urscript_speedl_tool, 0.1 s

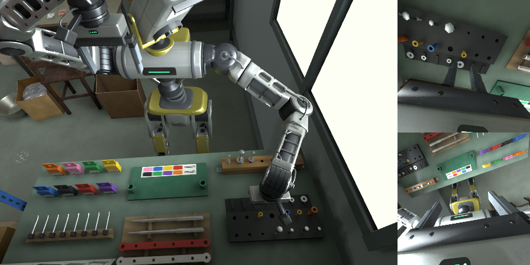R -228 337 456, 0 100 0, -100 0 7, 110. L 169 758 243, 0 100 1, -100 0 -4, 30. Base. Camera 881, -5 81 59, 100 6 0

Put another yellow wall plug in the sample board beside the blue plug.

speedl(in_tool([0.000, 0.000, 0.000, 0.00, 0.00, 0.00]), a=5) # right
rq_move(0) # right
speedl(in_tool([0.036, 0.001, 0.014, 0.00, 0.00, 0.00]), a=5) # left
rq_move(186) # left
set_base([0.000, 0.000, 0.00])
